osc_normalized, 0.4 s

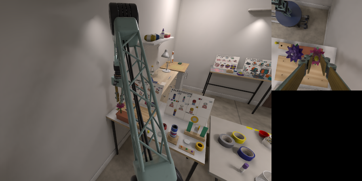R 619 -560 244, 1 8 -100, 100 2 1, 31. Base. Camera 26 133 884, 44 -74 -51, -86 -51 0

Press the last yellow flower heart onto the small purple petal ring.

[-0.325, 0.013, 0.092, -0.023, 0.001, 0.224, 0.59, 0.000, 0.000, 0.000]
